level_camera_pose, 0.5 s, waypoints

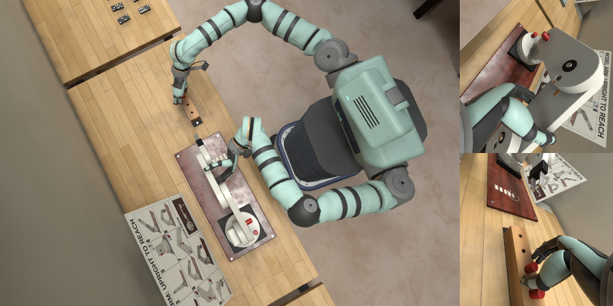R -177 1199 396, 0 100 0, -37 0 -93, 32, tips 13 17 104, 18 62 105, 4 62 105. L -58 1046 79, -88 0 -47, -24 -85 46, 63, tips 11 -1 104, 17 -77 105, 2 -77 105. Base. Camera 2055, 0 99 14, 100 0 0
R456800349500600500463500407032t500500500i500500500m500500500 L485761270412500453476415546063t500500500i500500500m500500500 B500500500

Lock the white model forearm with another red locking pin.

R456800349500600500463500407033i500499500 L490761272412500453475415546081t501512499i500488499m501487500
